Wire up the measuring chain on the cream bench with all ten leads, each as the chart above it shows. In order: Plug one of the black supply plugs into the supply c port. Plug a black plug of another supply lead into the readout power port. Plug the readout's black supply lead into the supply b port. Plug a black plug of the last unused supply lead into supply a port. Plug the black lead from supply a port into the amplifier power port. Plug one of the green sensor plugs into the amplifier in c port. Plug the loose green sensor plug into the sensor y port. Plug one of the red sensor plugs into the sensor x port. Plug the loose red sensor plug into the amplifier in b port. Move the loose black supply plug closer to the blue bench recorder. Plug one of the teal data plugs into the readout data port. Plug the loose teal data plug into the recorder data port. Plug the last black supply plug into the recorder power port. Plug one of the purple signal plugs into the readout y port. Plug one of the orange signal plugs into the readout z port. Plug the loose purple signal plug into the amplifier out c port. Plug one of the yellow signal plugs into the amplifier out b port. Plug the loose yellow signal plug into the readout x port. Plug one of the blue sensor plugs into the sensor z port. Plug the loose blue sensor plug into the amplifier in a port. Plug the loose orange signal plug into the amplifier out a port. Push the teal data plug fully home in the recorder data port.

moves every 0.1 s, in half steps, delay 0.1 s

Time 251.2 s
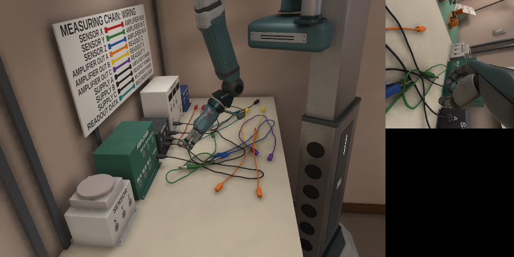C526 R488622469448584517452488413033t515523625i524571625m506571626e511492480

R498532452500490500500
R500528473498494501500
R501518489
R502506496
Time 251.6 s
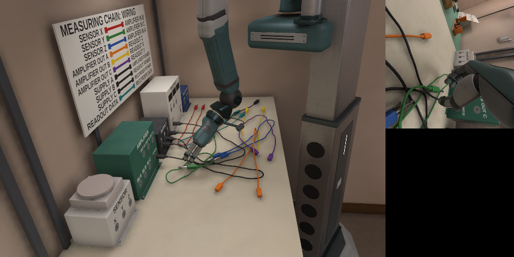C526 R487629460447584514458488410033t515523625i524571625m506571626e514499474

hold
hold
R497508497i500501500m500501500
R496518495
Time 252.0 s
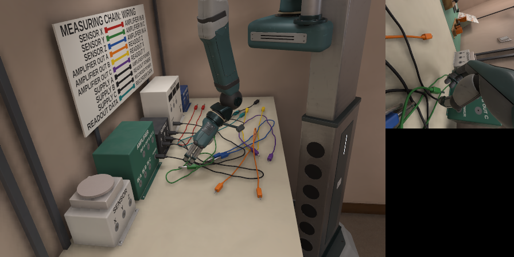C526 R487630459447584513458488410033t515523625i524571625m506571626e514500473

R496526495
R497530497
R499526498
R502518499t501502500i500499500m500499500
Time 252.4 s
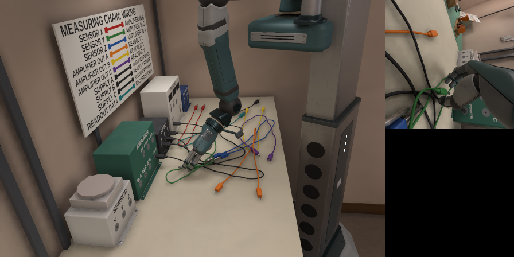C526 R486636458447584513458488410034t514523625i524572625m506572626e514506473

R503510500t501507499i499496500m500496499
Rt501504500i500495500m500495500
R503504503t502511498i500494499m500495499
Rt501503500i500498499m500496500
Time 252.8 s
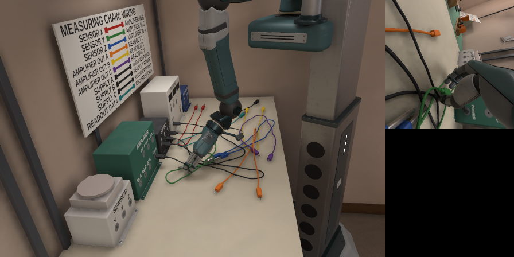C526 R486637458447584513458487410024t514529624i524570626m506567625e514507473

R502504506t501505499i500494499m500497499
Rt502517494i499487497m500491496
R502504506t504530487i498480494m499486493
Rt504529486i498480494m499486494
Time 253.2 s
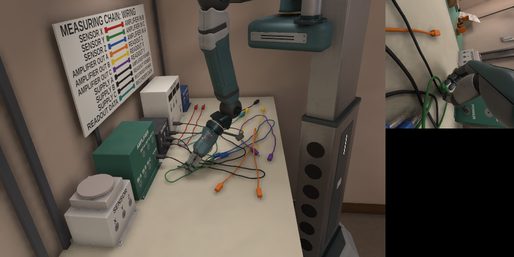C526 R487637458447584513458487410008t515540621i523564624m506561623e514507473

Rm499486494
Ri498482494
Rt504525487i498481493m500485493
Rt504525487i498480493m500484493
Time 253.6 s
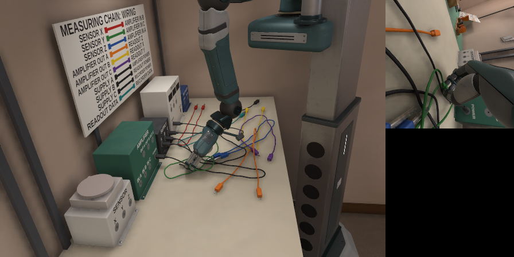C526 R487637459447584513458487410006t515542621i523564625m505561624e514507473

hold
Rt504526487
R503502503
R504484502
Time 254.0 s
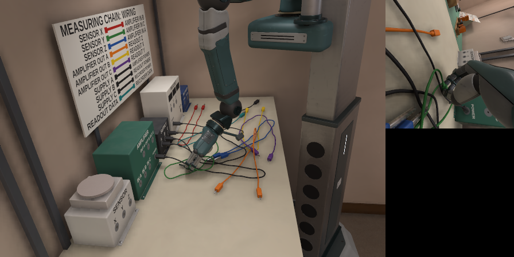C526 R487637459447584513458487410006t515542621i524564625m506561625e514507473

R506462500t504527486i497479492m499483491
R515436492498498501500
R527418482495494504500
R542412469490490506500
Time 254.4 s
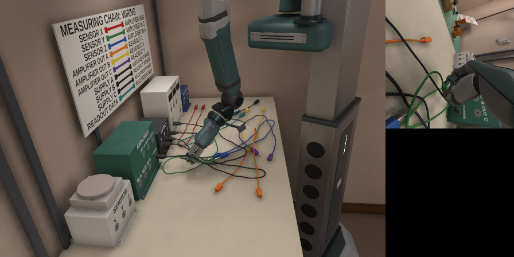C526 R489626457447584511459486410006t515541621i524563625m504560625e515499472

R558420457487486509500
R573444447482482510500
R582472439479478510500
R584508438479478510500
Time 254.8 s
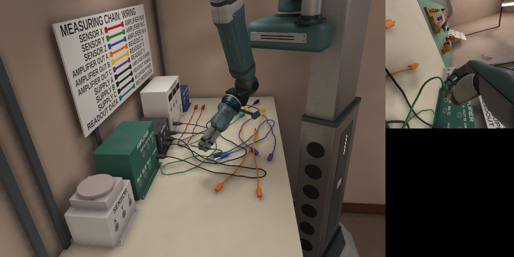C526 R505611445440580493473472408006t515541621i524563625m504560624e525489462

R573538441481478509500
R544552456484486506500
R509552474487496503500
R468544491491506502500
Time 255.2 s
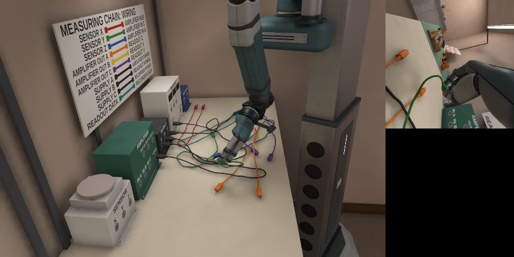C526 R514619436438575479484461409006t515541621i524563625m504560624e531502454

R439534503496512501500
R427528511500516500500
R425528515500516500500
R428528515500514500500
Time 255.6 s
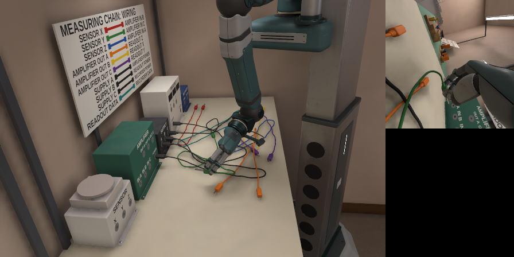C526 R499628437435574483474458413006t515541621i524563625m504560624e525512460

R435528514500514500500
R444528512500510500500
R454526511500508500500
R470520508500506500500
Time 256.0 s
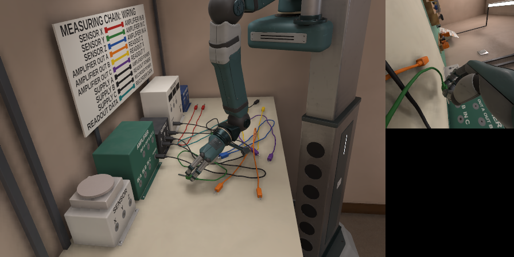C526 R486634439434574489467458415006t515541621i524563625m504560624e521517466

R483516504
R491508502
hold
R498500501500500500500
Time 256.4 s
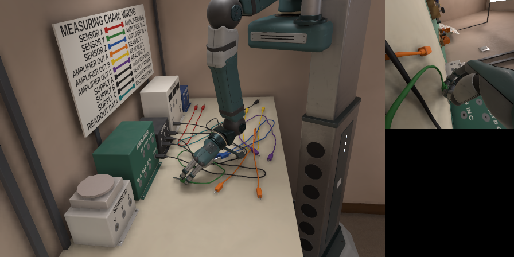C526 R484636440434574490466458416006t515541621i524563625m504560624e520519467

hold
Rt503521490i498485495m501487494
Rt501508497i499495498m501496498
R501496502t500499500i500501500m500501500
R501484502t500497500i500503500m499503500
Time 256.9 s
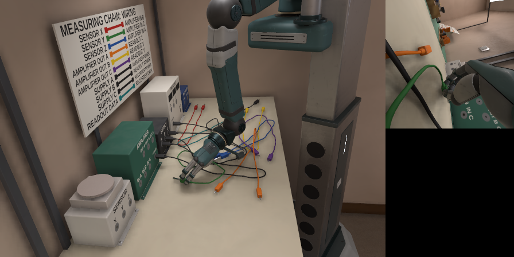C526 R484636440434574490466458416008t515540622i524564625m505561625e520519467

R500470500500500497500t500495500i500504500m499505500
R499460498502502490500t500486502i499508500m500508500
R496452498505504482500t500487502i500505500m501506500
R494450500509506471500t500490502i500501500m502504500
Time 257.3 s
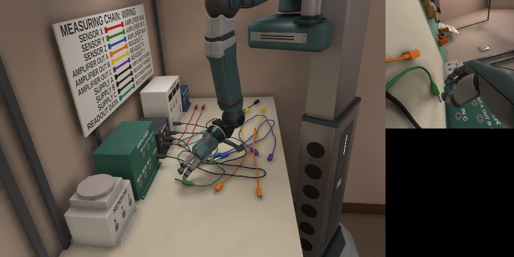C526 R484628440439579492462462416027t515528623i524571625m504569625e519507467

R494452500511510461500
R493458498512514455500
R495462497513514457500
R496468498512512463500t500499500
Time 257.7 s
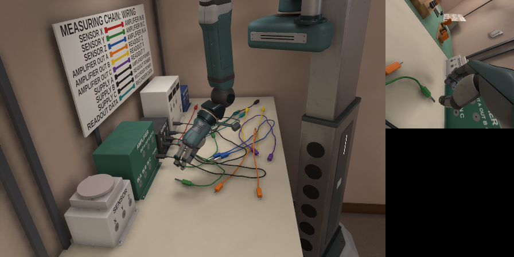C526 R483619440466594504446484417031t515524624i524570625m506570625e520486468

R496474498509510471500
R497486500505506485500
hold
hold
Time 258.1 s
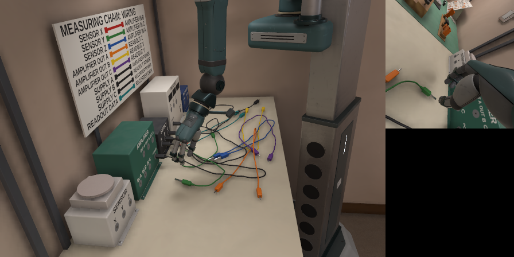C526 R483616440479597510441495420032t515523624i524570625m506570625e521479470

hold
R499510496500500497500t501503500i500498500m500499500
R498524491502500496500t501515497i499492498m500494498
R499532490502500496500t501505499i500497499m500498499
R498532489502500496500t501516495i499492498m500492498
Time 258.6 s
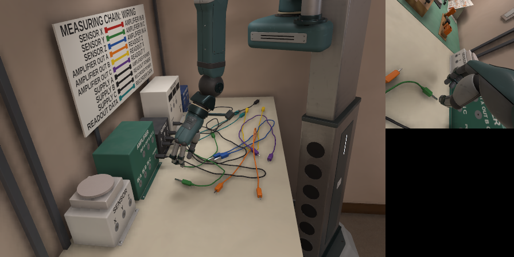C526 R483620439481598511441497420020t516531623i523565624m506567624e521483469

R498530491502500496500t500500501i500501501m500500501
R498526491503500497500t501510497i499495499m500495499
R500516494t499489503i501504501m500503502
R500504497500500500500
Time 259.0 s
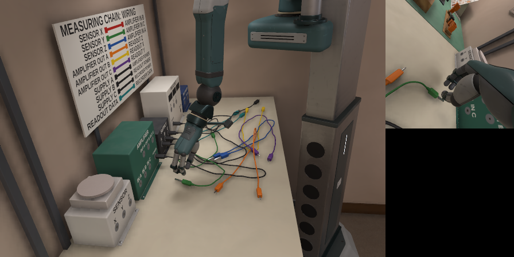C526 R482626437483598512441500419009t516539621i523562624m506563623e520488468

hold
R501500502
hold
hold
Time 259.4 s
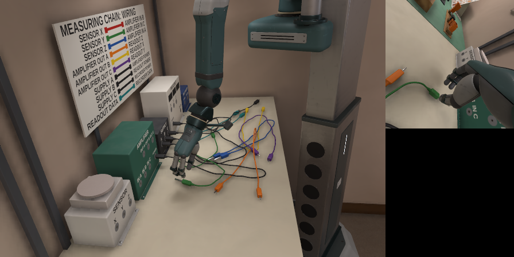C526 R483626437483598512441500420025t515527624i524566625m506567625e520488468

R500508500i500501500m500501500
R501518502
R501526502
R500530500
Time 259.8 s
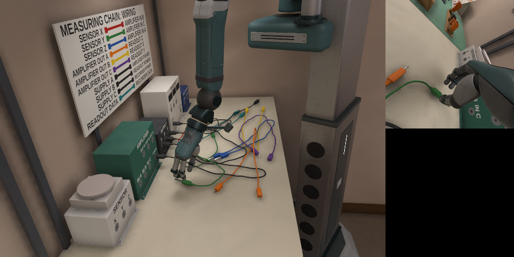C526 R483629437483598512441500420026t515527624i524567625m506567625e520491467

R501532502
R501530502
R501526502
R501520502
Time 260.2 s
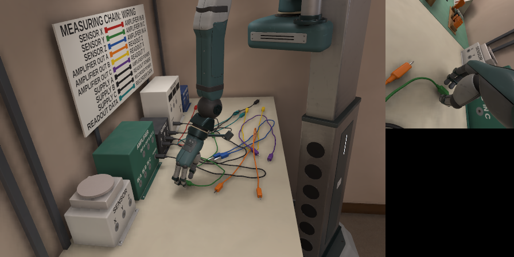C526 R483636437484598512441500420026t515527624i524567625m506567625e519498467

R500512500
hold
Ri500501501
Rt500505500i500498501m500495500
Ri500498501
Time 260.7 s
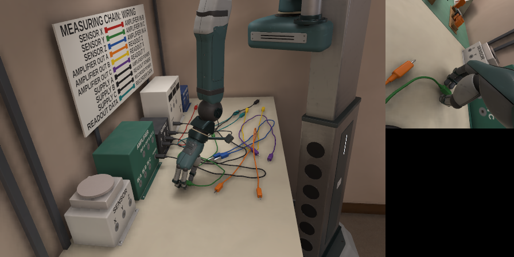C526 R483637437483598512441499420025t515527624i524566624m506567625e519499467

R501504504t500505500i500497501m500495500
Rt500504500i500496500m500495500
Rt500504500i500494500m500495500
Rt500499500i500493500m500494500
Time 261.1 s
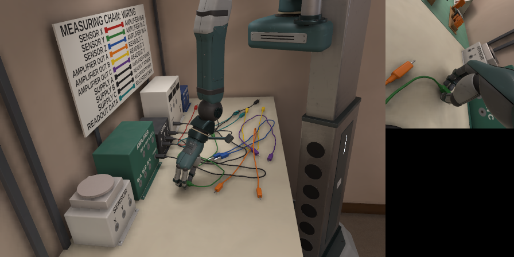C526 R483637437483598512441499420015t515532624i524563626m506561626e519499467

Rt500499500i500494500m500500499
Ri500493499
Ri500492499
Rt500503499i500497499m500499500
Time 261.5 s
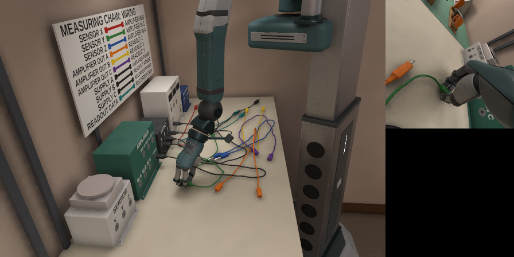C526 R483637437483598512441499420013t515531625i524557626m506560625e519498467

Rt502517495i498493497m500493498
Rt504531488i497487494m499487494
Rt505538481i496481491m499483491
Rt505536482
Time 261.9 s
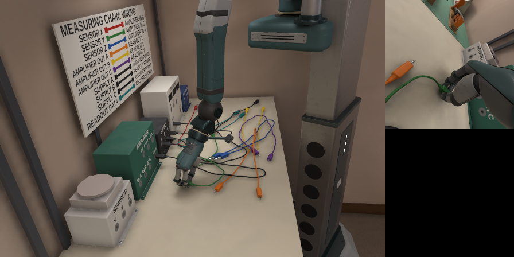C526 R483637437483598512441499420008t515534624i524556626m506558625e519499467

Rt505536482m499483491
hold
Rt507537481
hold
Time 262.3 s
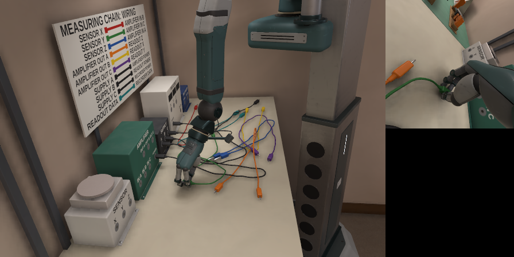C526 R483637437483598512441500420007t514534624i529553624m508558625e519499467

R501496502
R501480502503498500500t508537481m497482491
R498462504507496499500t509535483i491485493m497483491
R495450507513492497500t508529487i492488494m498486493
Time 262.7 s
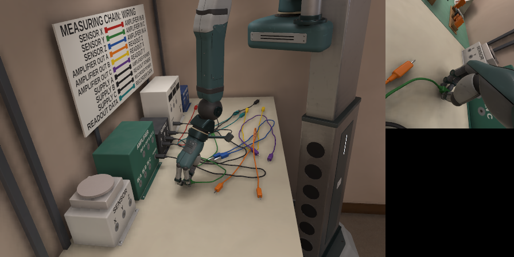C526 R483634437483598513442501419007t514534624i528553625m507558625e519494467

R491452511520484493500t508527488i494487494m499487494
R486458517529476491500m498489495
R483464523533470490500t506531486i495482492m498488494
R480472526534468487500t506534484i495480491m498486493
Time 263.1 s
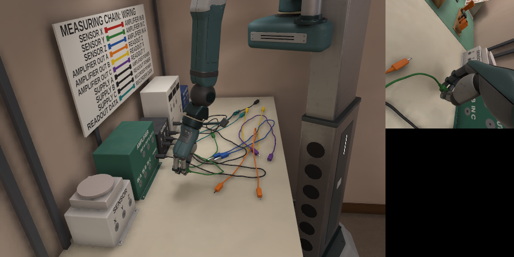C526 R481624441485595528454518413008t516534624i525557626m506557624e520484470

R476484524529472485500t506537481i495478490m499485492
R472500519524480487500i500478490
R469514516513488491500t501535482i501477490m501490494
R468526512507496496500t498535482i495476489
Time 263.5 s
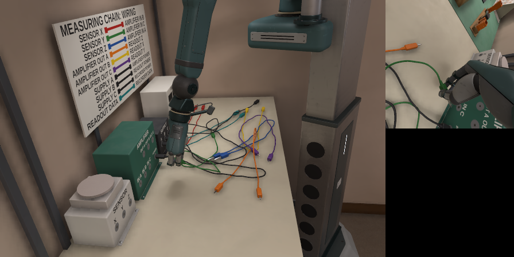C526 R475622446487589543474539412005t522535624i525558626m504553623e517485472

R470530508
R476528505500502500500
R483520504500504500500t495528487i497477490m501492496
R491510502t494523490i498480491m501494497
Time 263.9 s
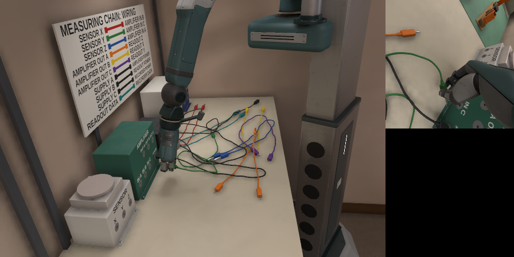C526 R469628448488588545474541413005t522536623i523559627m505554623e515492474

Rt494524490i495481492
Rt498524490m499489495
hold
Rt507522491i498484493m500488493
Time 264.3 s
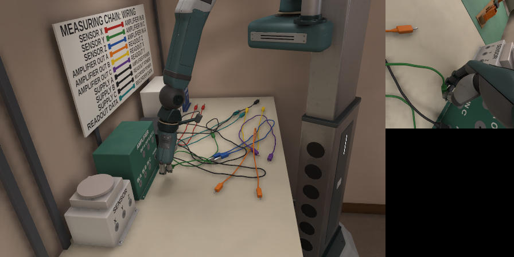C526 R469629448489588545473541413005t509537622i522556626m506558625e515493474

hold
Rt511522492m499487493
Ri495484493m499496499
hold
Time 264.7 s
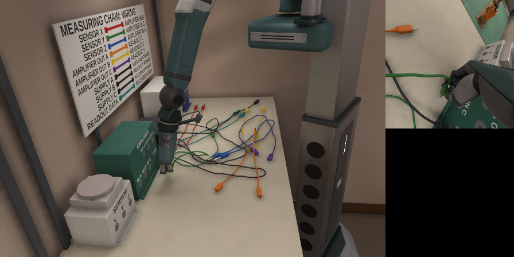C526 R469629448489588545473541413000t509540622i526555625m506552622e515493474

Rt512519492i494483492
R501500502495498510500
R502500506488494523500
R505500509483490536500t513519492i494482491m500496498
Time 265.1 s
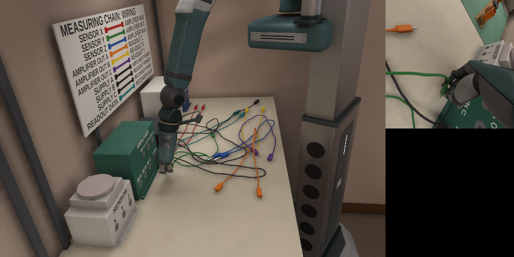C526 R469629448484589543472537411000t509540622i526555626m506552623e515491474

R505500509480488544500t514521491i494480491
R505502509480488547500t514525488i495478489m500494496
R505504509480490547500t514529485i496475488m499493496
R504504510481490548500t513531484i497473487
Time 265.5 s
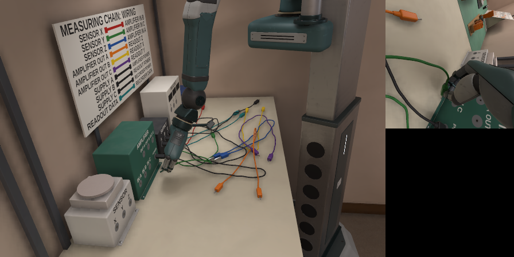C526 R468629449452584527472514405000t511539623i522559626m506550621e515494474

R504506510482492550500i495472486m499490495
R504508510483492547500i492471486
R504508507486494544500
R500504506489496533500
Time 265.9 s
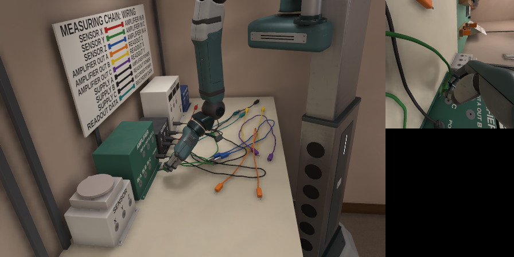C526 R468629451425565514476492403000t513540623i526558627m507548621e514508474

R493502504498498515500
R491502502t512528486i492472486m498493496
R493502501503500500500t512522491i492475488m498496498
R493500501t512521491i493475488m498497498
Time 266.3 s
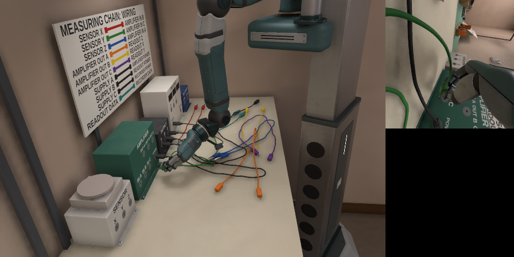C526 R466629451418557511478488403000t513539623i525558627m507548621e514511474

R492498499
R494500500t512516494i494479491m499500500
Rt510513495i496481492
R500500500
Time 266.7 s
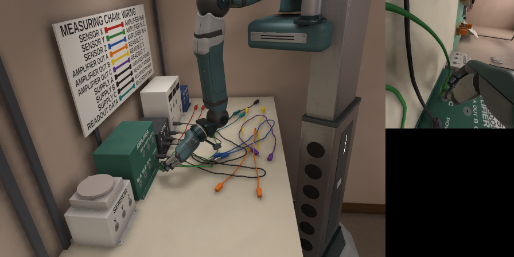C526 R465629451418556512478489403000t515538623i527557627m505548621e514511475

Rm500501500
hold
hold
R497500500503500500500
R494500500
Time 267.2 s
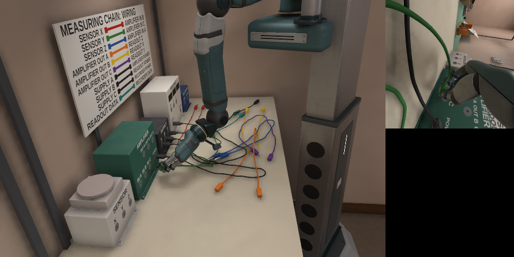C526 R465629451418556512478489403000t515537623i528556626m505549621e514511475

R490498501503500500500
R486498502504500499500
R482500500504500499500t509518493i491479490m500498499
R480500501504500499500t509522491i491477489m500496498
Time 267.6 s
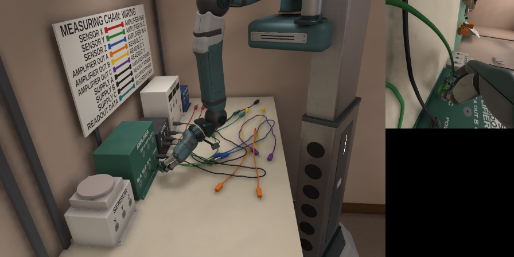C526 R463629451419557513478492403000t516537623i528556626m505549621e513510475

R480500501t509525489i491475488m500495498
R482498500503500500500t509529487i493474487m500495498
R484498500t509532484i494472486m500496497
R483500499501500502500t509533483i493471485m500496497
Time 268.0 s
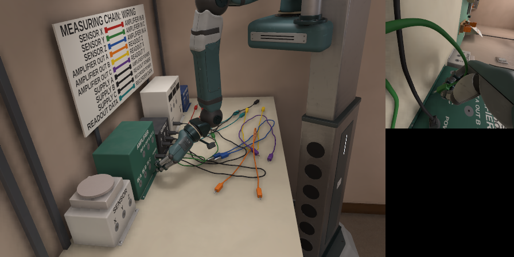C526 R460629451419557515478495403000t517538623i525558627m506544619e513509476

R482502500i492470484
R484504500500502500500i492469484m499497499
hold
hold
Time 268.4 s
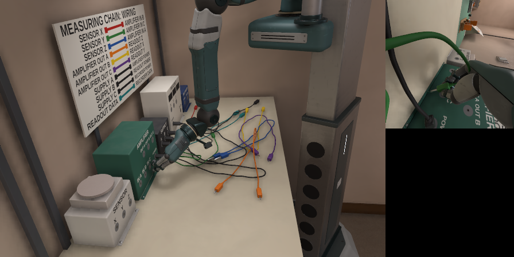C526 R457628451419556516477494403000t516539623i525559627m505543619e512509477

R507506502t509530485
R517506504500498500500
R513506502
R506504500
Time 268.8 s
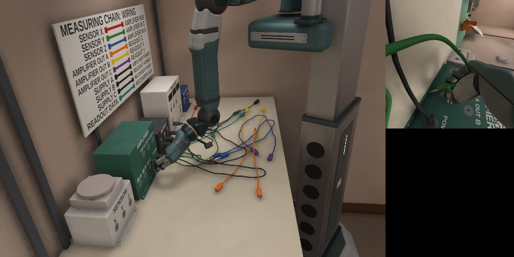C526 R459629451419556515478495403000t516539623i524559627m505542618e513510476

hold
hold
R510498499500498500500t507523490i495477490m500499499
R524494497t503508497i498491497
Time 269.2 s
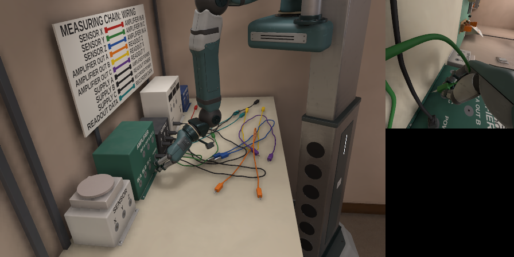C526 R459629451419556515478495403000t516539623i525559627m505542618e513510476

R533488495500496497500t500499500i499501500m500501500
R540484494500496494500i499501500
R542472493498500486500t500498500i499502500m500503501
R540460491498504473500t500496500i498503499m500505501
